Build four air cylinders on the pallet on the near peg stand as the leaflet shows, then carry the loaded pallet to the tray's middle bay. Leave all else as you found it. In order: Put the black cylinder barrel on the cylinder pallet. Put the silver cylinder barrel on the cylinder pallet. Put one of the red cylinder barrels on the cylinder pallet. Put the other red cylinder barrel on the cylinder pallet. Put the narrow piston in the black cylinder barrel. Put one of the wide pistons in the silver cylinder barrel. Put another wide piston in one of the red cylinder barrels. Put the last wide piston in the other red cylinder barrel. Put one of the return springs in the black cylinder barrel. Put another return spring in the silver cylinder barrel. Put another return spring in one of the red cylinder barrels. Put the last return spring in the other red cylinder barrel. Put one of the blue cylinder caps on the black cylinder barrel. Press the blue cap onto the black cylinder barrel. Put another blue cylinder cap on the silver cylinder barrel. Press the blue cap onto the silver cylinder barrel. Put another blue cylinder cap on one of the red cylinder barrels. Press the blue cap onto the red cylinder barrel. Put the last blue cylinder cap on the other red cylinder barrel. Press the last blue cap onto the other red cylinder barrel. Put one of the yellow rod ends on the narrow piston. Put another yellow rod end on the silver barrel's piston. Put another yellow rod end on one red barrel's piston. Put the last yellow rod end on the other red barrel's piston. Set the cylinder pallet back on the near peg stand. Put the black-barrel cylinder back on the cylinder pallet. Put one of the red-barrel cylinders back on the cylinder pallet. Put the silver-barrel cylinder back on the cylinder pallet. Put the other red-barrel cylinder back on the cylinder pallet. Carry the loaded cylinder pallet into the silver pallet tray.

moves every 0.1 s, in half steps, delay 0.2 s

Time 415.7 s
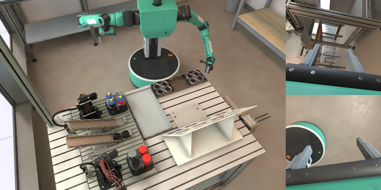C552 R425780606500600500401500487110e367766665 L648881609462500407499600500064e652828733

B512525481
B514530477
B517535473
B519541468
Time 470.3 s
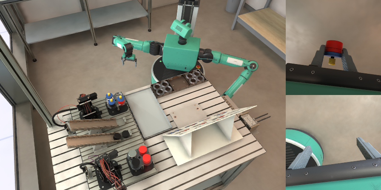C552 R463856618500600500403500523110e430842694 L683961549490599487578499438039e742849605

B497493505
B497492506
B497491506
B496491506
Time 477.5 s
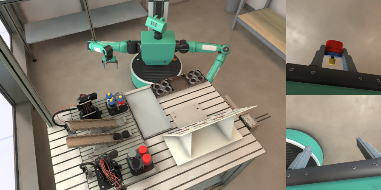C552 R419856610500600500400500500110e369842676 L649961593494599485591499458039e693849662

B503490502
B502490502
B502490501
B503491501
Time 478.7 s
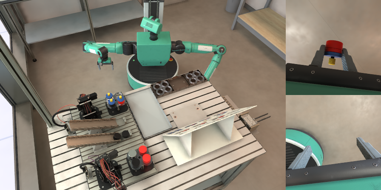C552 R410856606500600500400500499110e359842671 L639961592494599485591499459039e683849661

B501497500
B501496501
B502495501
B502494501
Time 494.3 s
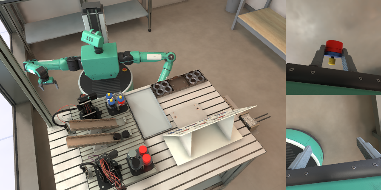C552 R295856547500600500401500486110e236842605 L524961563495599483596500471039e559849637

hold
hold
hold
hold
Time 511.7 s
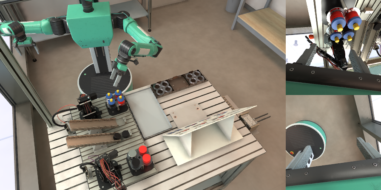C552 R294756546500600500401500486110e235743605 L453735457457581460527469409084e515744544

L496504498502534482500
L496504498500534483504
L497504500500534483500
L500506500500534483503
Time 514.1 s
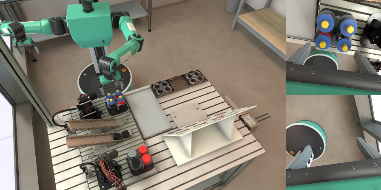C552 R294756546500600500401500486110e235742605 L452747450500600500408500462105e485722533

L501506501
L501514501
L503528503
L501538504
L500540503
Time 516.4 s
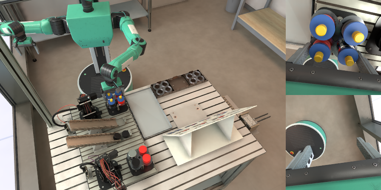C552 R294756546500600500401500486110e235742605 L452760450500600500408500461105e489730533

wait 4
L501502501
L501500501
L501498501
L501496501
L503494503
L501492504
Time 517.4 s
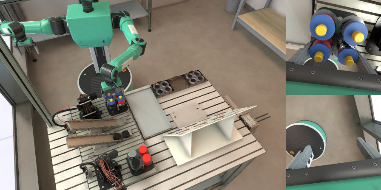C552 R294756546500600500401500486110e235742605 L452760450500600500408500461102e489730533

L501492504
hold
L501494501
hold
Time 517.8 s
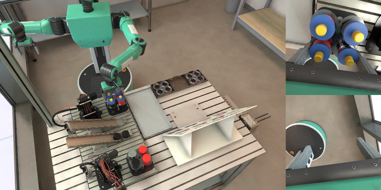C552 R294756546500600500401500486110e235742605 L452760450500600500408500461102e489730533

hold
L501492504
L503486503
L501482501
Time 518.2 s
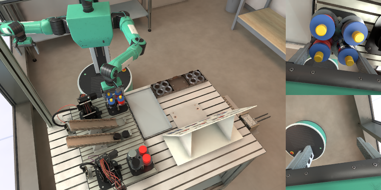C552 R294756546500600500401500486110e235742605 L452759450500600500408500461102e489730533

L500480503
L500482503
L503482503
L504488504
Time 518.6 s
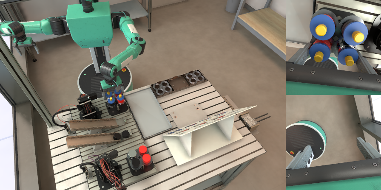C552 R294756546500600500401500486110e235742605 L452756450500600500408500461102e488728533

L508492506
L514492509
L522492512
L529492516e529488514
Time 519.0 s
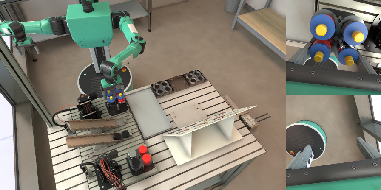C552 R294756546500600500401500486110e235742605 L453755451500600500408500461102e489727533

L538492519e536482515
L547492524e545490518
L554494528e553492524
L563498532e557488529
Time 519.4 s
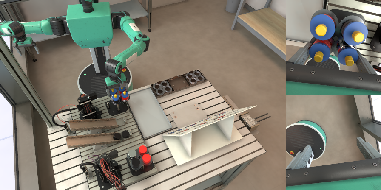C552 R294756546500600500401500486110e235742605 L461754455500600500408500462102e498725537

L568496535e560494531
L574498538e561506533
L578500539e562496540
L584506542e565488549
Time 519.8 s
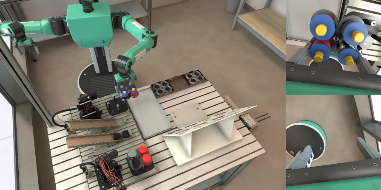C552 R294756546500600500401500486110e235742605 L475754462500600500408500462102e512724544

L585508544
L585514544
L584516542
L584518542
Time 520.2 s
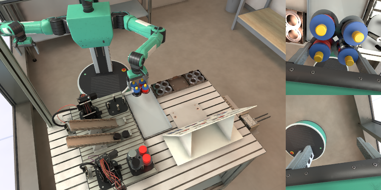C552 R294756546500600500401500486110e235743605 L493757471500600500408500461102e526724555

L585522544
L584524542
L584522542
L584522542
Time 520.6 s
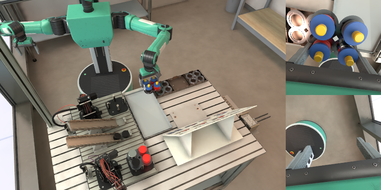C552 R294756546500600500401500486110e235743605 L511762480500600500408500462102e537728567

L584522542
L582522541
L579518541e528506548
L575514539
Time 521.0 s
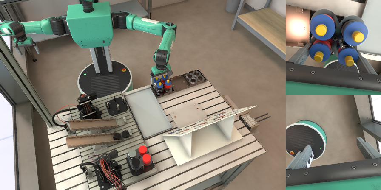C552 R294756546500600500401500486110e235743605 L529768488500600500408500461102e546732579

L570510536
L563508532
L554506528
L547502524
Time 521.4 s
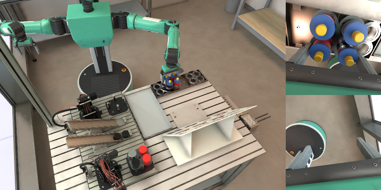C552 R294756546500600500401500486110e235742605 L544771496500600500408500462102e550733588

L539500521
L531498518
L522498512
L514496509
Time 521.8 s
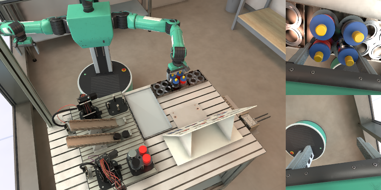C552 R294756546500600500401500486110e235742605 L553772500500600500408500461102e552734592

L508496506
L504494504
hold
hold
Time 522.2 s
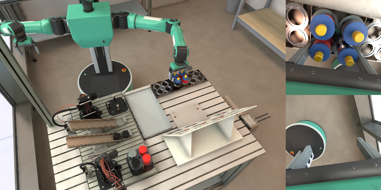C552 R294756546500600500401500486110e235742605 L556772502500600500408500461102e553734593

hold
hold
hold
L497496500
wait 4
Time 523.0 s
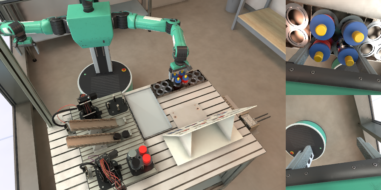C552 R294756546500600500401500486110e235742605 L555772501500600500408500461102e553734593

L500500503
L500504503
L500508503
L500508503
L499506501
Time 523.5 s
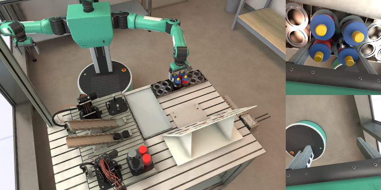C552 R294756546500600500401500486110e235742605 L555774502500600500408500461102e553735594

L499506501
L499508501
L499508501
L499508501
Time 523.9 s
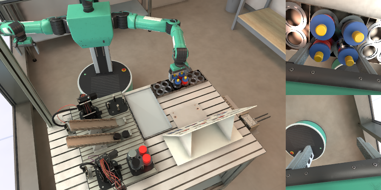C552 R294756546500600500401500486110e235742605 L555776502500600500408500461102e553736594

L500508503
L500506503
L499502501
L499500501
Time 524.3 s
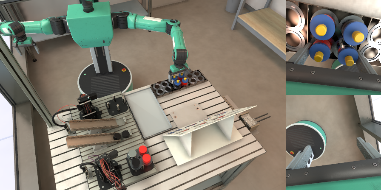C552 R294756546500600500401500486110e235742605 L555779502500600500408500461102e553736594

hold
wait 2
L500500500
L500502500
hold
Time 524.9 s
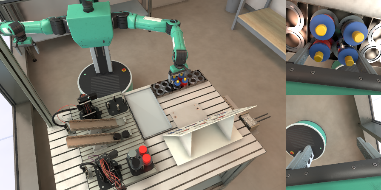C552 R294756546500600500401500486110e235742605 L555779502500600500408500461102e553737594

L500502503
L500496500
L500496503
hold
hold
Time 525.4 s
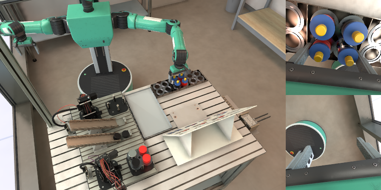C552 R294756546500600500401500486110e235742605 L555779501500600500408500461102e553737594

hold
hold
L499498501500500500510
L499498501500500500504
L499488501
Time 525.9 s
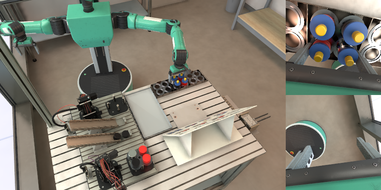C552 R294756546500600500401500486110e235742605 L555779502500600500408500461102e553737594

L494476500
L499452501
L500432503
L497410500
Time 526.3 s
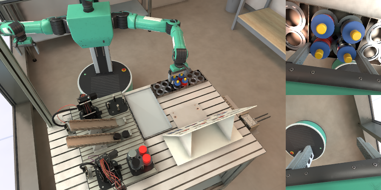C552 R294756546500600500401500486110e235742605 L555774502500600500408500461106e553735594

L492396497
L476396492
L461406488500500500503e478454463
L451426483e478454468
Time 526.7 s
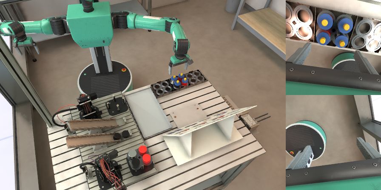C552 R294756546500600500401500486110e235742605 L553754501500600500408500461106e550729589

L450448482e479456475
L458472485e484470480
L472486491e489486486
L487494495
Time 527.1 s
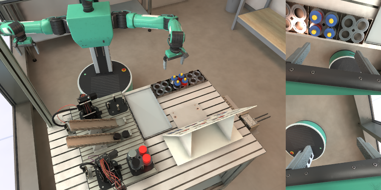C552 R294756546500600500401500486110e235742605 L544742497500600500408500461109e547721585

L497496500
hold
hold
hold
hold
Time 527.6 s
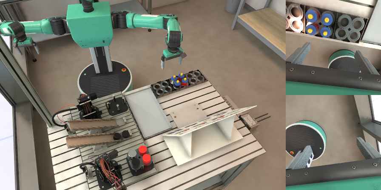C552 R294756546500600500401500486110e235742605 L541741496500600500408500461109e546719583

hold
L501500501
hold
hold
L500498503
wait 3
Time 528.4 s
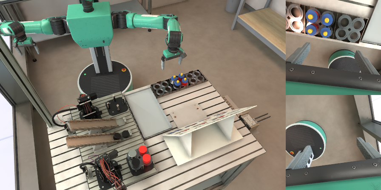C552 R294756546500600500401500486110e235742605 L542742496500600500408500461109e546720583

hold
hold
hold
hold
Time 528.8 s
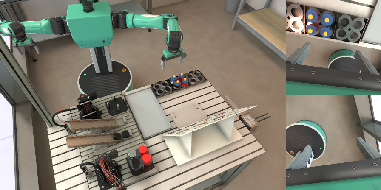C552 R294756546500600500401500486110e235742605 L542742496500600500408500461109e546720583

done
